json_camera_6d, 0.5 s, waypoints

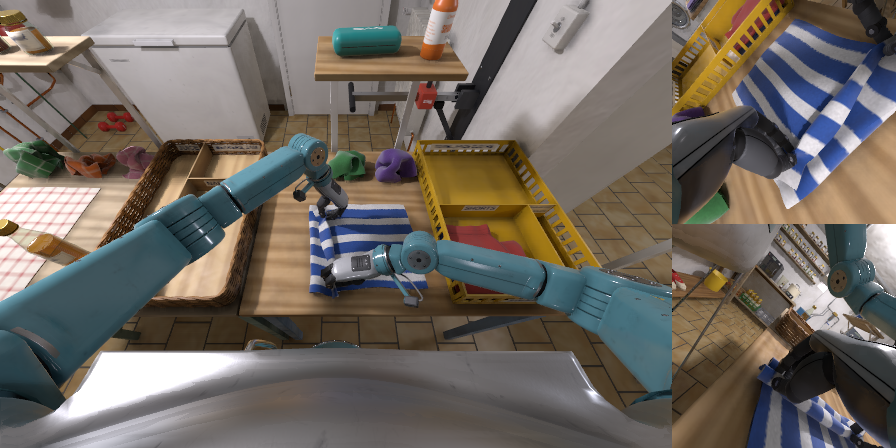R -1 147 554, -34 51 79, -94 -18 -29, 1, tips 16 41 122, 21 57 125, 4 56 124. L -30 -26 665, -34 50 79, -94 -18 -29, 1, tips 16 -40 123, 20 -57 124, 4 -55 123. Base. Head 0 57. Camera 580, 0 -54 -84
{"right": {"position": [-0.001, 0.147, 0.554], "rotation": [0.003, 0.841, -0.541, -0.939, -0.183, -0.291], "gripper": 0.001, "thumb": [0.016, 0.041, 0.122], "index": [0.021, 0.057, 0.125], "middle": [0.004, 0.056, 0.124]}, "left": {"position": [-0.030, -0.026, 0.665], "rotation": [0.000, 0.843, -0.537, -0.939, -0.185, -0.290], "gripper": 0.001, "thumb": [0.016, -0.040, 0.123], "index": [0.020, -0.057, 0.124], "middle": [0.004, -0.055, 0.123]}, "base": [0.000, 0.000, 0.000], "head": [0.001, 1.000]}

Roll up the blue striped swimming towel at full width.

{"right": {"position": [0.012, 0.144, 0.554], "rotation": [0.004, 0.841, -0.541, -0.952, -0.162, -0.259], "gripper": 0.015, "thumb": [0.015, 0.032, 0.124], "index": [0.021, 0.062, 0.125], "middle": [0.004, 0.061, 0.126]}, "left": {"position": [-0.015, -0.025, 0.663], "rotation": [0.000, 0.844, -0.536, -0.968, -0.134, -0.210], "gripper": 0.015, "thumb": [0.015, -0.032, 0.125], "index": [0.021, -0.061, 0.125], "middle": [0.004, -0.061, 0.126]}, "base": [0.000, 0.000, 0.000], "head": [0.001, 1.000]}
